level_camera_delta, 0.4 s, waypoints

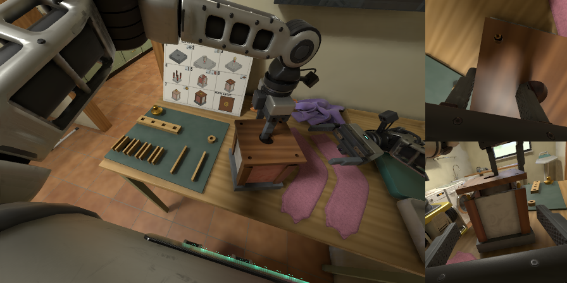R 326 332 253, -100 1 -4, -4 0 100, 110. L 144 300 288, 0 100 0, 5 0 -100, 54. Base. Head 14 52. Camera 473, 0 79 62, 100 0 0

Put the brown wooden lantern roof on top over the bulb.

L501505499500500500490 B500500500
